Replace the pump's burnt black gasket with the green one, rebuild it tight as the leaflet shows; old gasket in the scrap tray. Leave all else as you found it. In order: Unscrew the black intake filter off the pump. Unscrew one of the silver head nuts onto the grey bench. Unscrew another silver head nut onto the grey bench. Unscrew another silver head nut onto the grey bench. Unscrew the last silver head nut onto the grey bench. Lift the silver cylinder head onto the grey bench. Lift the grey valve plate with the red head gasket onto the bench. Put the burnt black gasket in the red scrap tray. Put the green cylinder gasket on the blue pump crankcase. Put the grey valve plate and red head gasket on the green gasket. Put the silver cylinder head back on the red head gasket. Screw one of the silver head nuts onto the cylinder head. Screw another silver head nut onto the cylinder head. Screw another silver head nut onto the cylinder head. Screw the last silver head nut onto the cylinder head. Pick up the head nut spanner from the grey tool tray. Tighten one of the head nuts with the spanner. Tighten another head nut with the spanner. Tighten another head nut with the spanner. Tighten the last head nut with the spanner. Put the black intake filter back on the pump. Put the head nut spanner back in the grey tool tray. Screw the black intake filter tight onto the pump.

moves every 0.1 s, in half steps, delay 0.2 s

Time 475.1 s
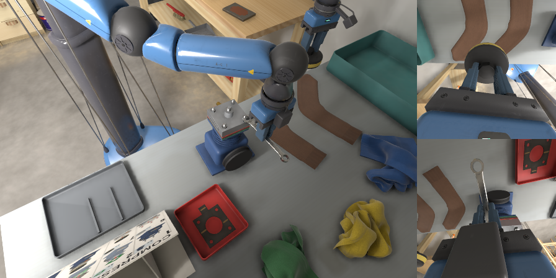C555 R537632343500600500416500446013e461572369 L584624424500600500407500463036e512577456

R485500503500512500500
R481498493500528500500
R479498490500536500500
R473498489499540503500
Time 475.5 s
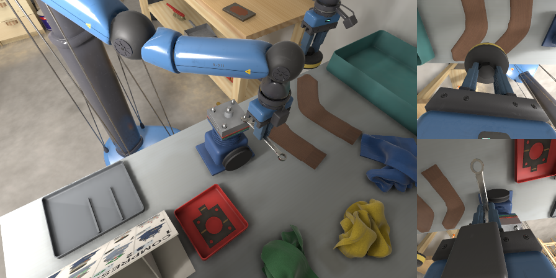C555 R535632344500600500413500451013e458577370 L584624424500600500407500463036e512577456

R469498489499544503500
R465500487499544503500
R462500489499544503500
R463500491499542503500
